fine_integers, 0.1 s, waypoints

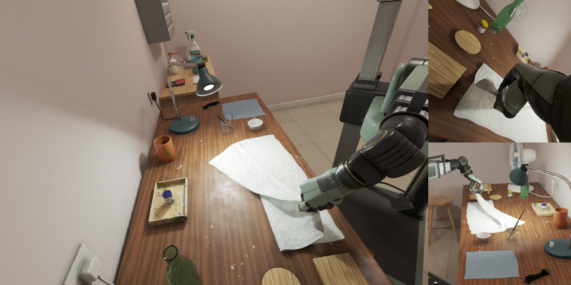R 531 -152 73, -23 -10 -97, 64 -77 -7, 0, tips 18 36 105, 19 51 108, 6 45 63, -11 43 56. Camera 914 -93 567, -57 -58 -58, -63 77 -14
53147,-15184,7268,29101,10634,-4020,0,1788,3633,10550,1945,5088,10776,642,4510,6289,-1076,4294,5561

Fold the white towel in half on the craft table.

51249,-12848,2268,29126,10580,-4257,0,1968,5095,9702,2230,3645,9743,642,4518,6291,-975,4172,5665
